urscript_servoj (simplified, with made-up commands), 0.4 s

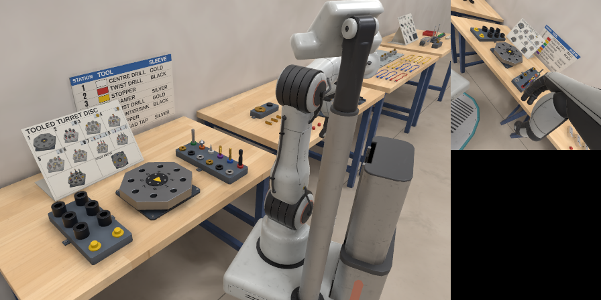R joints 103 -8 108 -2 112 -145, 96 -361 283, -2 0 -100, 100 5 -2, 57, tips 22 27 177, 33 104 178, 9 106 178, -14 57 94, -30 55 85. Torso joints 449. Base. Camera -132 803 855, 39 -78 -50, -89 -45 1
servoj([1.7978, -0.1435, 1.8769, -0.0397, 1.9531, -2.5228])
rq_move(148)
set_thumb([0.022, 0.027, 0.177])
set_index([0.033, 0.104, 0.178])
set_middle([0.009, 0.106, 0.178])
set_ring([-0.014, 0.057, 0.094])
set_little([-0.030, 0.055, 0.085])
set_torso([0.449])
set_base([0.000, 0.000, 0.0000])

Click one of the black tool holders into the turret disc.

servoj([1.5712, -0.2739, 2.0358, 0.1031, 1.7605, -2.2882])
rq_move(154)
set_thumb([0.021, 0.028, 0.177])
set_index([0.034, 0.104, 0.178])
set_middle([0.009, 0.104, 0.178])
set_ring([-0.014, 0.057, 0.093])
